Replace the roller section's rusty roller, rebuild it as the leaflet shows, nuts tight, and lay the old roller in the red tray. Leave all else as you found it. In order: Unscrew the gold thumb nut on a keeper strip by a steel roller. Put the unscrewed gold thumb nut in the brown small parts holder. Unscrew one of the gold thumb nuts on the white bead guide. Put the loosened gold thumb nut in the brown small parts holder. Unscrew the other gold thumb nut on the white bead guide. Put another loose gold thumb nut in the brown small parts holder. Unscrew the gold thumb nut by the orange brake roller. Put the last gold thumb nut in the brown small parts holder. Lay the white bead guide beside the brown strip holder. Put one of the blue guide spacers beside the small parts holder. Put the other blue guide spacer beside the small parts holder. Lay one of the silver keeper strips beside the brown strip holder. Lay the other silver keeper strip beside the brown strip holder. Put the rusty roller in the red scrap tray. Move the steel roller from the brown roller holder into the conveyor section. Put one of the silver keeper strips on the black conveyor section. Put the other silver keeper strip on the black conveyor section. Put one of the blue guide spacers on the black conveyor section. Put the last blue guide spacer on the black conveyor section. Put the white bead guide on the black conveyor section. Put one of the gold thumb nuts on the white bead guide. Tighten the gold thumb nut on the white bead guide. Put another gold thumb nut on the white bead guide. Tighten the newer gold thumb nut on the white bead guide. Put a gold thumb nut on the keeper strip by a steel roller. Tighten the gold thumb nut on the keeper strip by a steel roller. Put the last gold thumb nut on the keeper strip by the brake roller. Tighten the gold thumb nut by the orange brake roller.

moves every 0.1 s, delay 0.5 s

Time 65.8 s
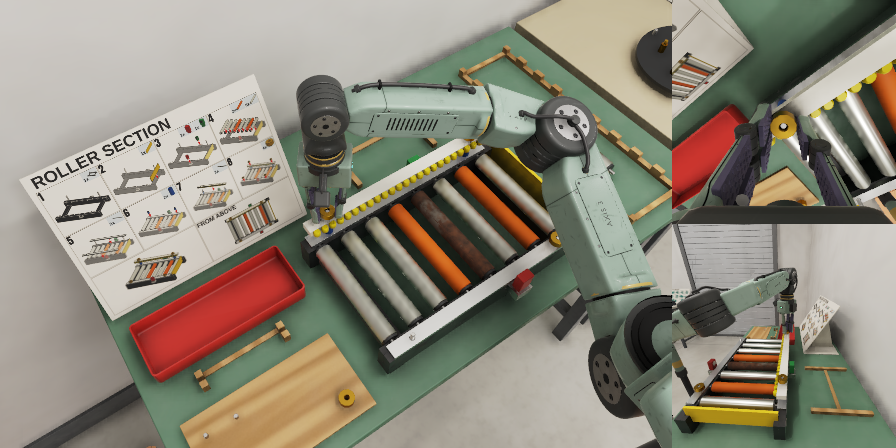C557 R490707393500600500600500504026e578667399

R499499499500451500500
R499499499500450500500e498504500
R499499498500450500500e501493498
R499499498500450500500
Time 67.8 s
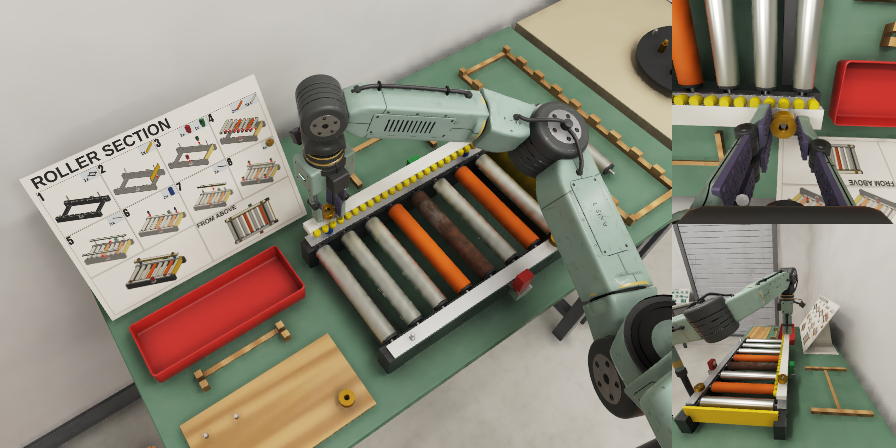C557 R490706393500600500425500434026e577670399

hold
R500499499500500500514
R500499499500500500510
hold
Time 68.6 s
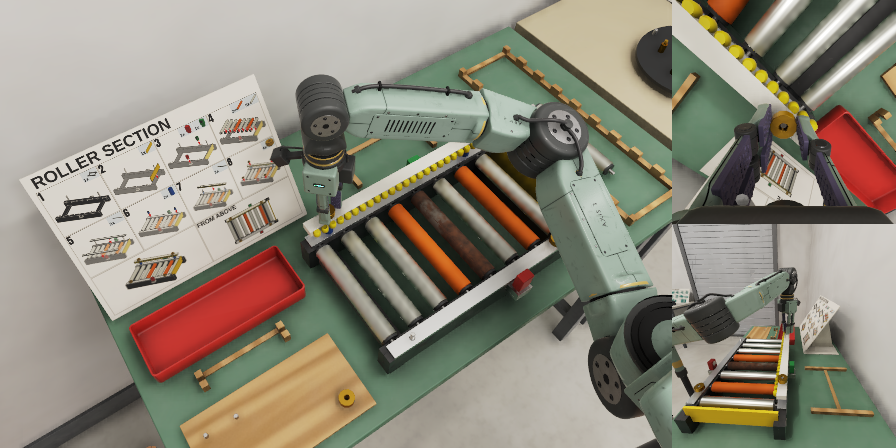C557 R490706393500600500481500402027e576671400

R499500500499539500500
R500500500500549500500e502490497
R500500500500552500500
R500500500500553500500e503489497
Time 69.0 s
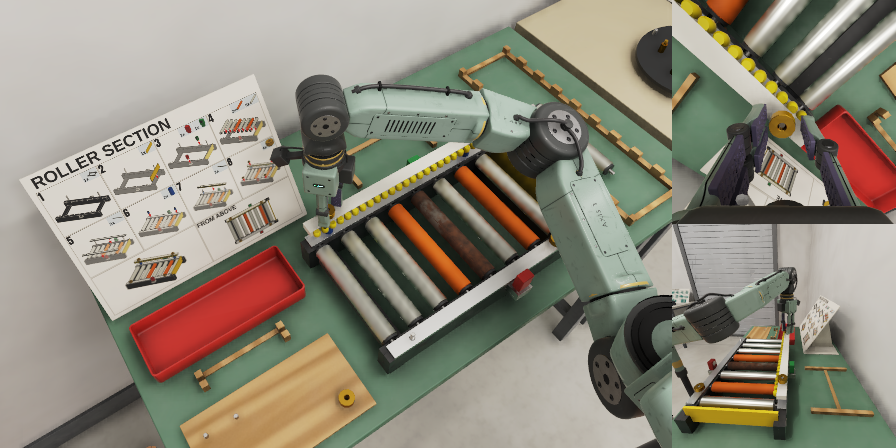C557 R490706393500600500480500402036e576671400

R500500500500553500500
R500500499500554500500e503488496
R500500500500554500500
R500500500500554500500e503487496
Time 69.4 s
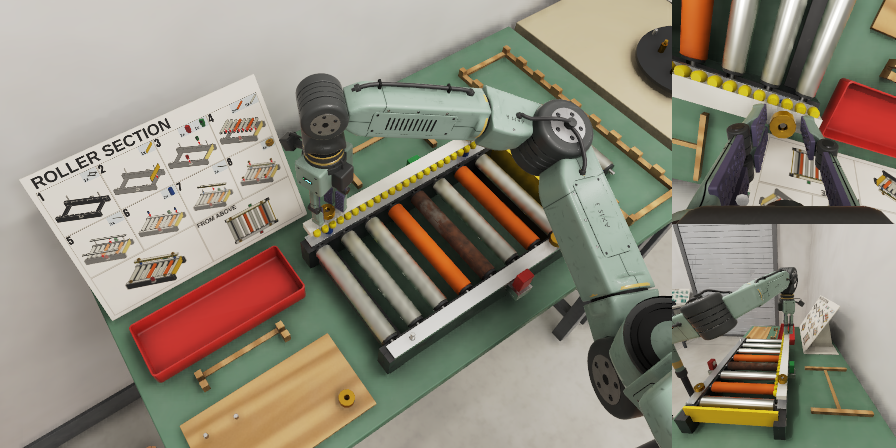C557 R490706393500600500431500428036e577668399

R500500500499553500500e502494498
R500499500499553500500
R500500501500553500500
R500500500500553500500e500503502
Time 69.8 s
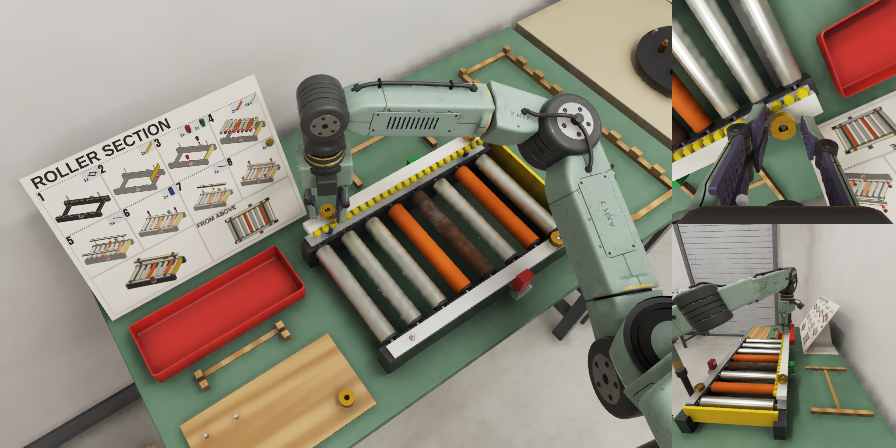C557 R490706393500600500400500500036e578663397

R501500500500554500500
R500501500500553500500
R500500500500554500500e499502500
R500499500500555500500
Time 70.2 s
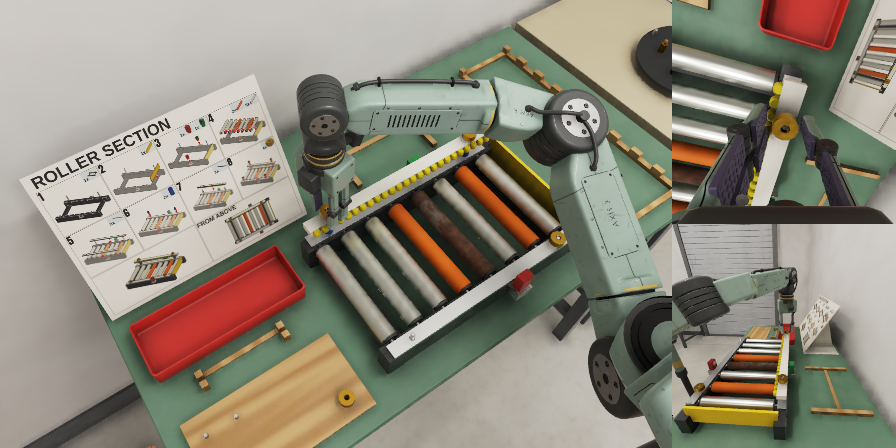C557 R490706393500600500432500573036e579660396

R500500501499554500500e499501500
R500500500500553500500e500501501
R500500500500553500500
R500500500500553500500e500501501
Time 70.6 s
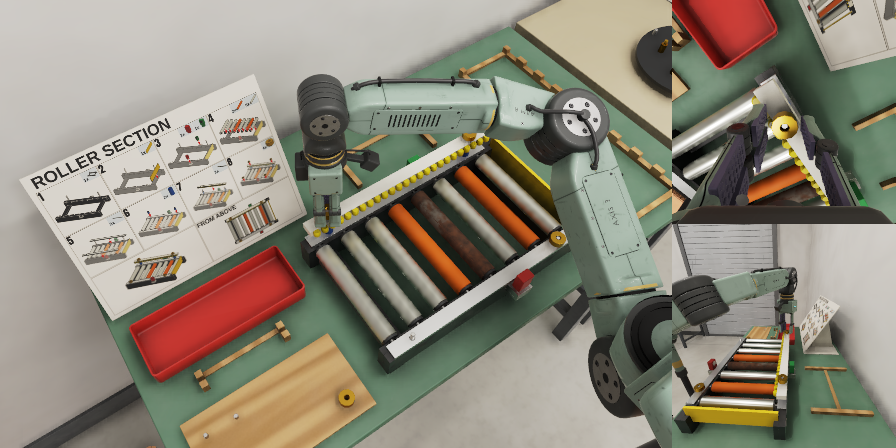C557 R490706393500600500505500600036e579659396

R500500500500554500500
R500500500499554500500
R500500500500554500500e500502500
R500500500500553500500
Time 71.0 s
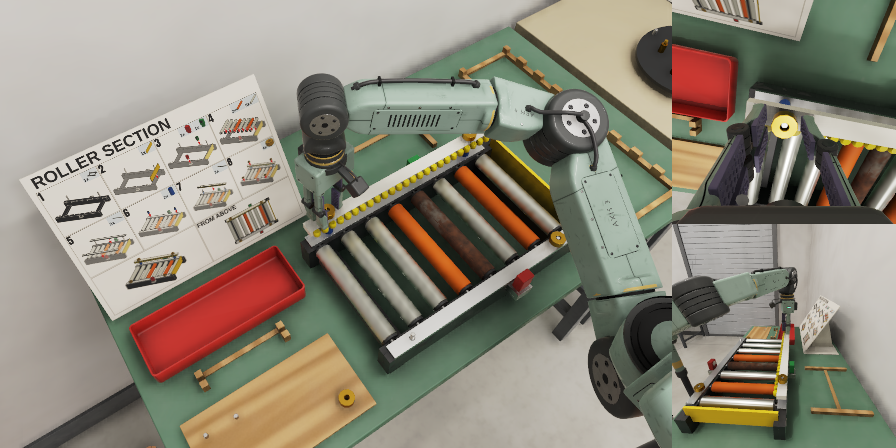C557 R490706393500600500577500564036e579660396

R500501500500553500500
R500499500500551500500e502487495
R500500499500543500500
R500500500500532500500
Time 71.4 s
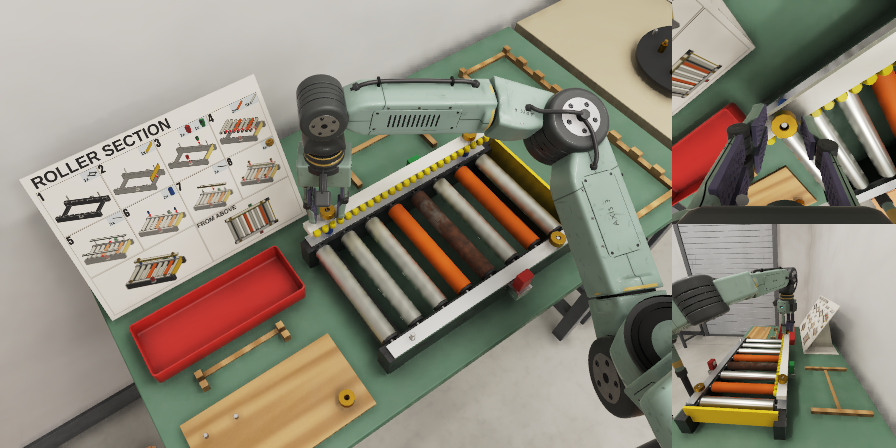C557 R490706393500600500599500487036e579659396

R500500500500518500500
hold
R500500500
R500500500500499500480
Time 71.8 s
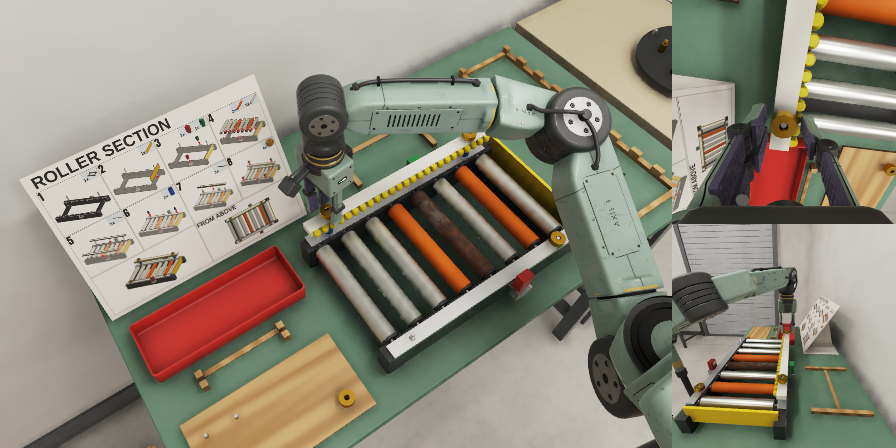C557 R490706393500600500559500419036e579657395

hold
R500500500
hold
hold
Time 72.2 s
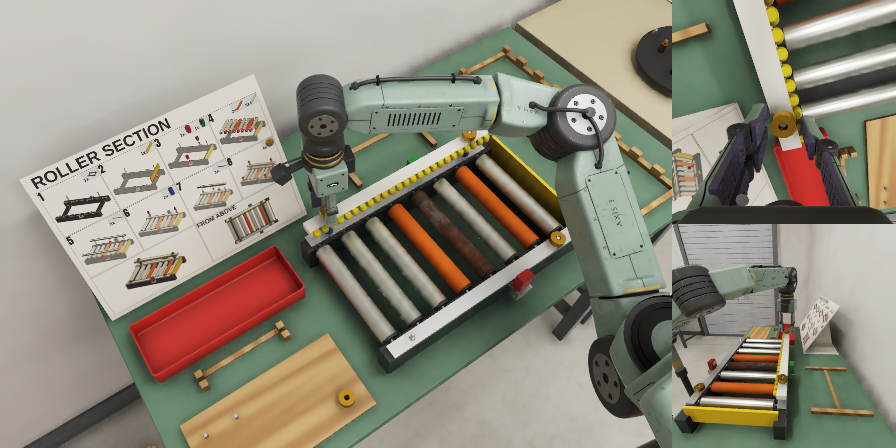C557 R490706393500600500532500405036e580655394

hold
hold
hold
hold
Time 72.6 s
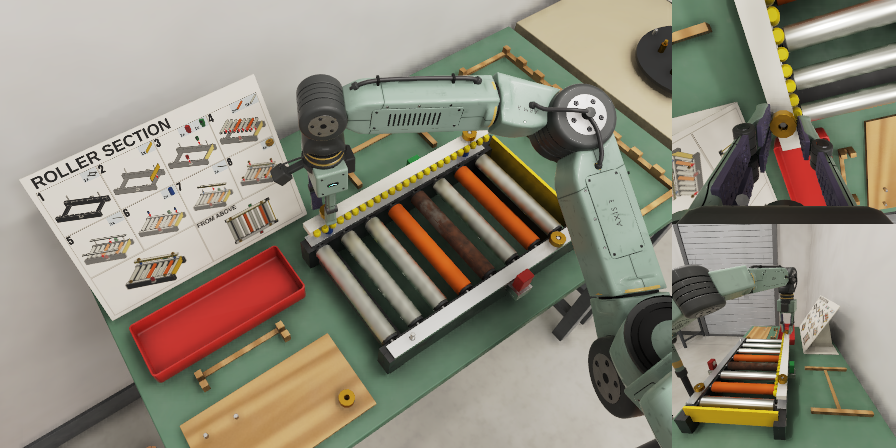C557 R490706393500600500533500405026e580655394

hold
R500500499499489500500e501501500
R500500500499475500500
R500500500500462500500
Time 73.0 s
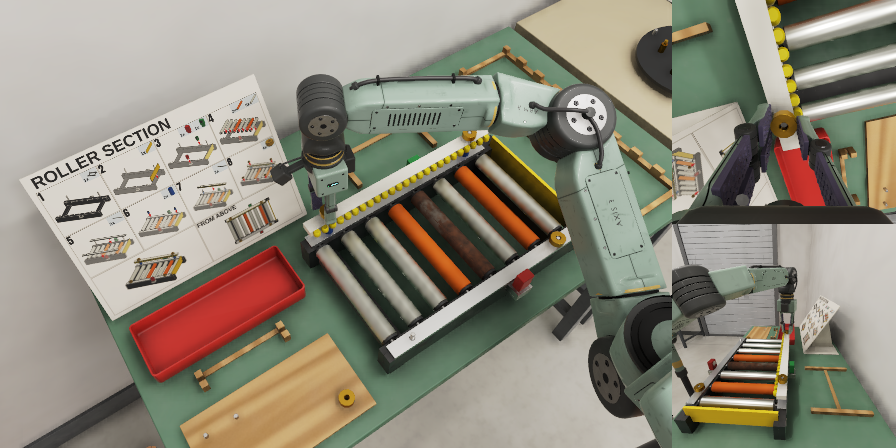C557 R490706393500600500533500405026e580655394

R500500500500454500500e499511505
R500499500500451500500
R500499500500450500500e498511505
R500499500500450500500
